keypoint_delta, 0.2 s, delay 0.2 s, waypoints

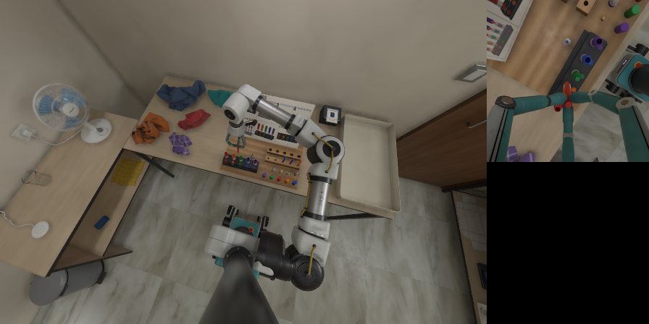R -31 772 395, 0 100 -1, -26 -1 -97, 5, tips 0 -8 198, 7 5 199, -8 5 199. Base. Camera 998, 0 93 36, 100 0 0

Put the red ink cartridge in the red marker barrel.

R428510503502500509498500495t500516494i479488490m520487490 B500500500
